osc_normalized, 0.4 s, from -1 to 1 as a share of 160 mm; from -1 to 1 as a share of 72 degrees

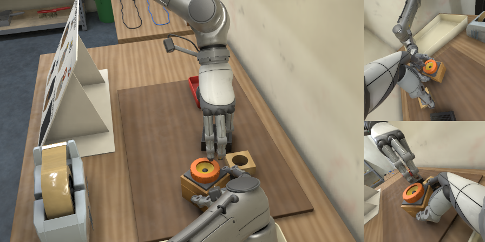R 574 108 48, -36 79 -50, 91 41 0, 66, tips 12 10 134, 25 92 135, 7 92 136, -11 93 131. L 605 174 127, 0 2 -100, 25 97 2, 103, tips 9 9 133, 26 -111 135, 7 -111 135, -11 -44 71. Base. Camera 341 -431 668, 25 75 -61, 93 -35 -5

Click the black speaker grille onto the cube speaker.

[-0.001, 0.003, 0.000, 0.000, 0.000, 0.000, 0.02, 0.000, 0.000, 0.000, 0.000, 0.000, 0.000, 0.000, 0.000, 0.000, 0.000, 0.000, 0.000, 0.104, 0.153, -0.030, 0.002, -0.004, 0.469, -1.00, 0.000, 0.000, 0.000, 0.000, 0.000, 0.000, 0.000, 0.000, 0.000, 0.000, 0.000, 0.000, 0.000, 0.000, 0.000]
